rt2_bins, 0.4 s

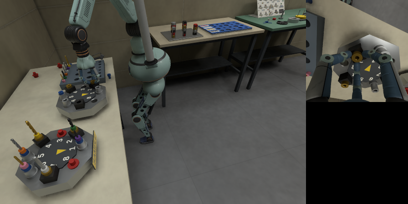R 250 385 970, -1 0 -100, -1 100 0, 29, tips 0 -24 146, 21 11 147, -18 10 146. Base. Camera -53 1188 1437, -3 -77 -63, -100 8 -5

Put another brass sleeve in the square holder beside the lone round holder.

0 128 127 132 128 128 128 178 128 128 128 129 129 128 127 129 128 128 128 128
